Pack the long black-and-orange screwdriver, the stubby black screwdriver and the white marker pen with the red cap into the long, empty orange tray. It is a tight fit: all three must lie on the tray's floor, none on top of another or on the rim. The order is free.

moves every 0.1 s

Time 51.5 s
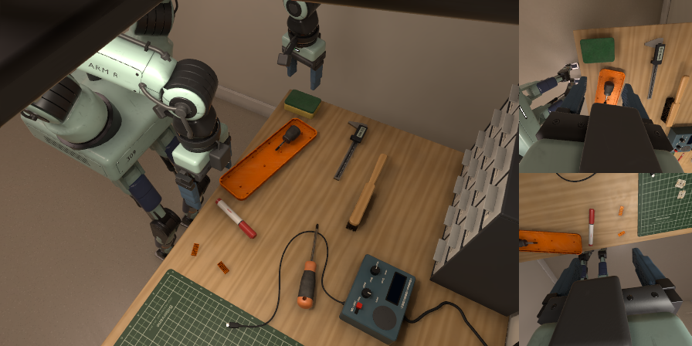C555 R476649346500600499450499414094e406569364 L530662438510599510572499431066e468568466

L507489525
L505493516501500500500
hold
hold
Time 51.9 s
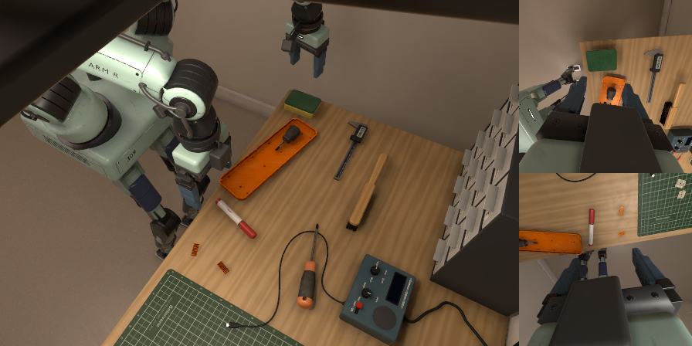C555 R476649346500600499450499414094e406569364 L531660444510599510572500431066e467567470

hold
hold
R502507503500501500493
R504515507500502500479
R507527512500505500500
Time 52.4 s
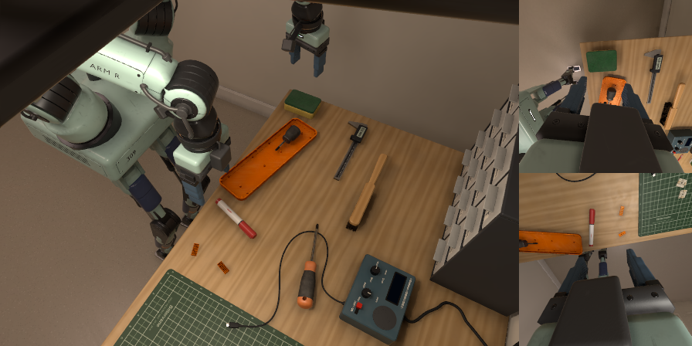C555 R476650347500600499449499414073e406570363 L532659444510599511572500431066e467567470

R510536515500507500486
R510543518500509500500
R511546518500510500486
R509548519500511500500
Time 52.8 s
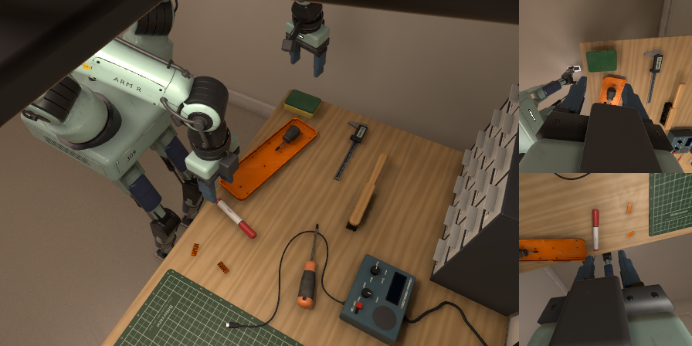C555 R479662352500600499442499418045e412572363 L532659444510599511572500431066e467567470

R509549517500512500493
R507551515500512500500
R507551514500511499500
R505549510500510499500
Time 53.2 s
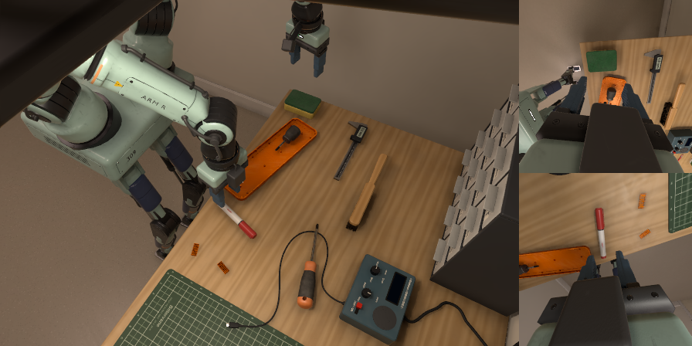C555 R482677357499600499432499426038e420576362 L532659444510599511572500431066e467567470

R503544507500508499500
R502537504500506500500
R501529502500504500500
R500518502
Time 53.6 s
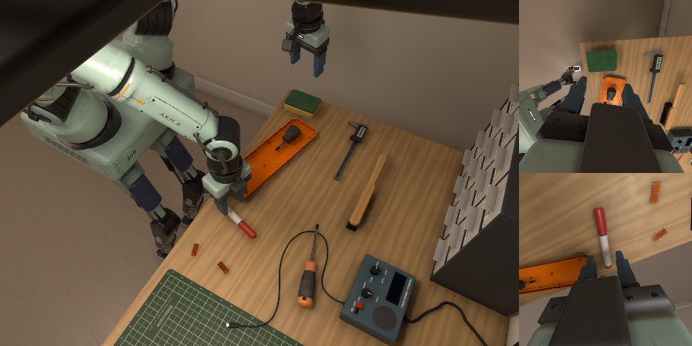C555 R483689358500600499427499432038e427581361 L532659444510599511572500431066e467567470

R500510501
hold
hold
hold
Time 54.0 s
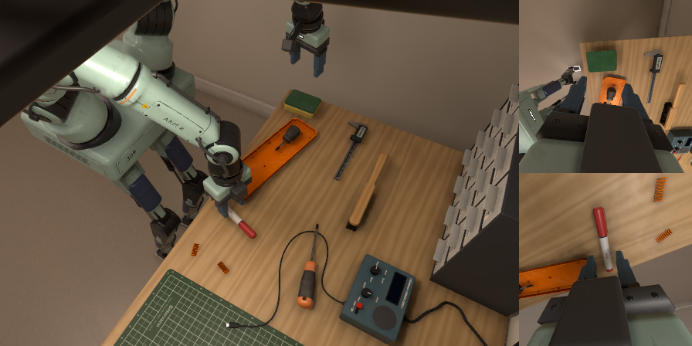C555 R483692358500600499426499432038e428582361 L532659444510599511572500431066e467567470

hold
R500503499
R499507499500501500500
R500513498
R500517498
